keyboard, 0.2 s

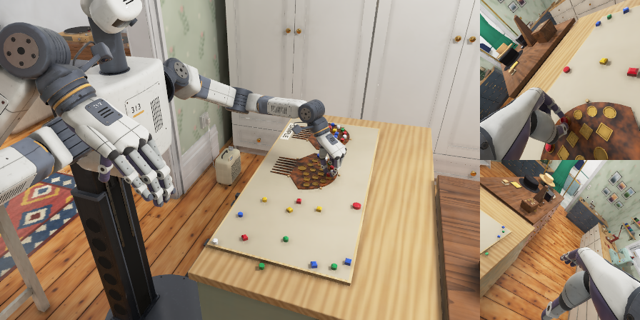R -174 317 469, 0 100 0, 93 0 -38, 96, tips 15 -12 123, 21 106 124, 4 106 125, -13 107 122, -28 104 102. L 284 718 1085, 0 100 0, -68 0 73, 3, tips 15 -33 124, 16 -59 125, 7 -45 63, -10 -42 56, -22 -42 51. Base. Camera 759, -2 52 86, 100 4 0

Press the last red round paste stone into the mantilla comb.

L> f4 x3
